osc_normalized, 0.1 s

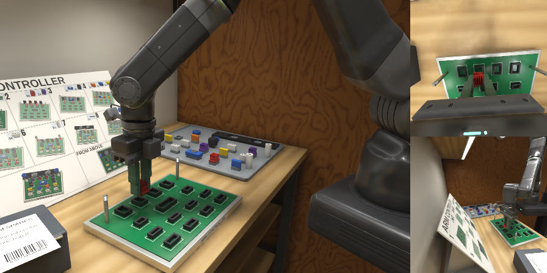R 420 376 64, 0 0 -100, 34 -94 0, 21. Base. Camera -105 638 375, 73 -61 -32, -63 -78 4

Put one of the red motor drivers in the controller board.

[0.016, -0.001, -0.035, 0.000, 0.000, 0.000, 1.00, 0.000, 0.000, 0.000]
